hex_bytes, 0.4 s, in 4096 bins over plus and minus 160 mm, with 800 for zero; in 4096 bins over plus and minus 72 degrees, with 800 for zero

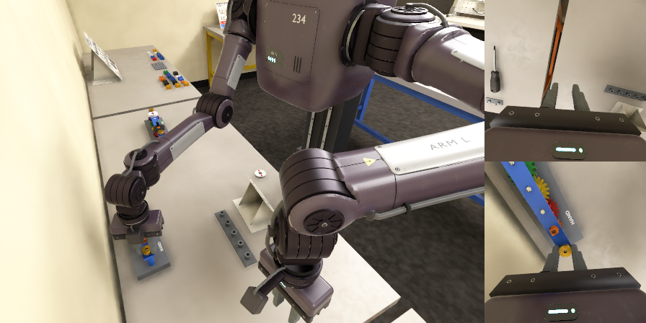R -248 611 432, 0 100 0, 99 -1 10, 24. L 79 488 226, 0 100 0, -60 0 80, 28. Base. Camera 699, 0 60 80, 100 0 0

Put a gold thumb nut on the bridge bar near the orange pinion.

800800800800800800A30800800800800800800BF2800800800
